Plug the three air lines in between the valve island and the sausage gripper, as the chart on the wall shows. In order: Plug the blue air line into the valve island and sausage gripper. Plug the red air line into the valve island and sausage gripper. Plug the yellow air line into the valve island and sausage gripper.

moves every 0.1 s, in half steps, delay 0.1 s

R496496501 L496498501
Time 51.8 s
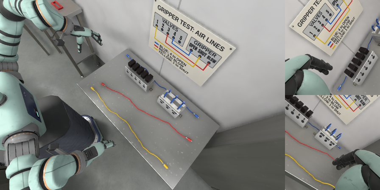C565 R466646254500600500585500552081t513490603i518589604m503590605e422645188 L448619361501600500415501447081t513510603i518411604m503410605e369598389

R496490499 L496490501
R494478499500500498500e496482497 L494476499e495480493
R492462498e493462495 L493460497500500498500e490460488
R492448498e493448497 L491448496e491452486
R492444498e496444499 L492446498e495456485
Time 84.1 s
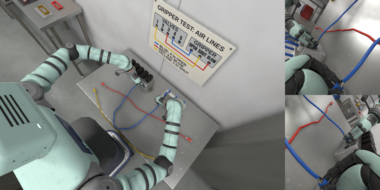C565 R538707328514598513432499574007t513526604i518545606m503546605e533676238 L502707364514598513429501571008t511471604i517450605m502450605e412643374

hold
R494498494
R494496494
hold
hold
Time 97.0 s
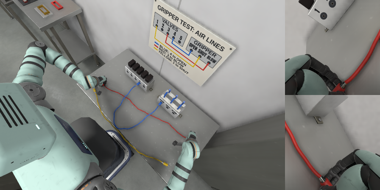C565 R583718274513599492555500584008t513527604i517548605m504548605e528681195 L441717368488599509445501417009t512474604i519454606m503452605e372642374

hold
hold
hold
R499496499 L499496499
R499492499 L501492499
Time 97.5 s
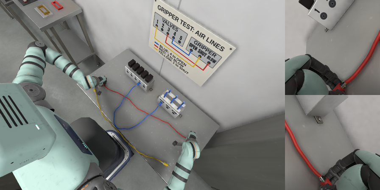C565 R583718274513599492555500584008t513527604i517548605m505548605e528681195 L441717368488599509445501417009t512474604i518454606m506452605e372642374

R497484500 L503482500
R497476500 L503476500
R497470500 L504470501
R496466501 L504466501
R491468506500496500500 L508468503500506500500
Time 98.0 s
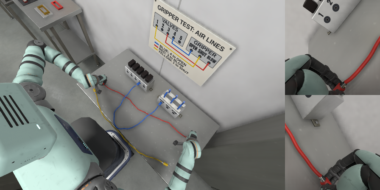C565 R583714274513599492555500584008t513527604i518548605m505548605e529679195 L442713368488599509445500417009t512474604i518454606m506452605e372640375

R487474507500490500500 L514474503500514500500
R484480510500482500500 L517480503500524500500
R483484511500478500500 L517484503500530500500
R480484511500476500500 L520486500501532499500
R477486514500476500500 L523486500501534499500
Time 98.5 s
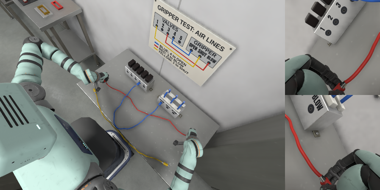C565 R580708277514599493544500590008t513527604i518548605m505548605e531676195 L446707369489599511432500427009t512474604i518454606m506452605e371635375

R476488515500476500500 L525486500500534500500t507466483m498513493
R474488517501476499500 L528488500500534500500
R473488518501476499500 L530490499500534500500e510484504
R470490518500474500500 L530490499501534499500m503510495
R470490518500474500500 L530490499501532499500
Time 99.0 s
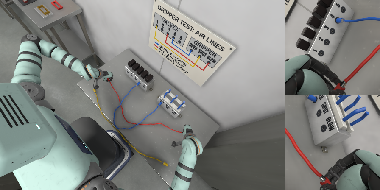C565 R572705282516599497519500598008t513527604i518548605m505548605e533675196 L455704370493599515410501456008t515474604i518453606m501455604e372631375

R473492518500476500500 L530492499500532500500
R474494519500476500500 L528494498500534500500t502466482i498525486
R474496519500476500500 L527494499500534500500
R479496518501476501500e501506521 L527496499500532500500
R481496518501476501500 L530498499499532499500
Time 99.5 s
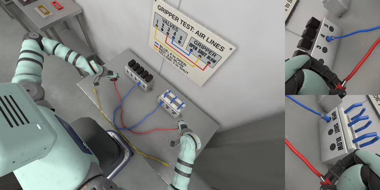C565 R566704287517598500498500600008t513527604i518548605m505548605e535674198 L463703370498599517401500484008t515474604i518453606m505454605e376629376

R481498518500474500500 L530498499499532499500
R481498518500474500500 L530498499500532500500
R483498520500474500500 L531498498500530500500
R483500520500474500500t505534481m499487493 L530500496500530500500
R483500520500474500500 L528502495499532501500
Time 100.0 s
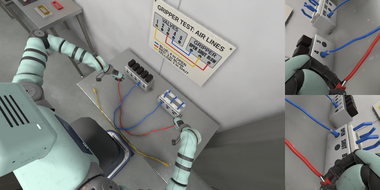C565 R562704293516599505473500596008t513527604i518548605m505548605e536674204 L472703369503599516401500515008t515474604i517453606m505454605e383627378

R483500517500474500500 L530502496499532501500
R484502518500474500500 L533502496499530499500t501466483
R483504520500474500500 L534502495499530499500
R483504520500476500500 L533502493500532500500
R483504520500476500500 L533504493500530500500
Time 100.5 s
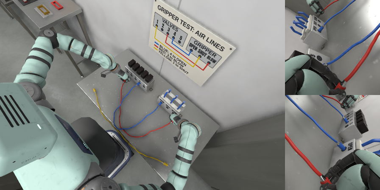C565 R557706299514599509449500586008t514528604i518548606m504548605e537674211 L482705368507599513410500543008t515474604i517453606m505454605e394627378

R483502517500476500500 L528504495499528499500
R487502513500480500500 L524504496499524499500
R491502511500484500500 L520504495501518499500
R493502510500488500500 L516502496501514499500
R494500506500492500500 L509500497500510500500
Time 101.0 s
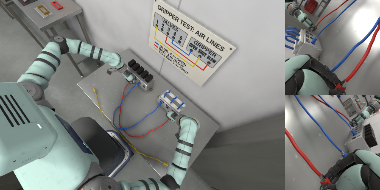C565 R554707304512599511433500574008t514528604i518549606m504548605e538674219 L490707367510599511423501564008t514474604i517453606m505454605e402636377

R496498501 L504498499500506500500
R497498500
hold
hold
R499496499501498499500 L500496500500502500500e510498499
